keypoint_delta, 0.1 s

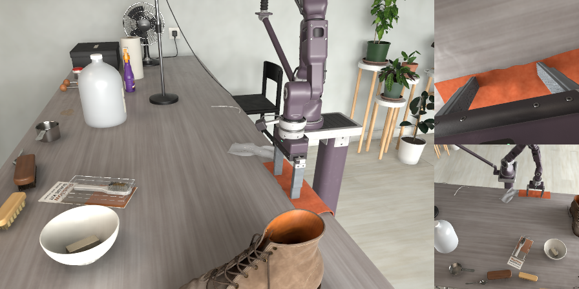R 190 497 775, 0 100 0, -21 0 98, 110. Camera 510, 0 44 90, 100 0 0

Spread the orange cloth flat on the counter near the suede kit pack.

R477502495503500500501500499
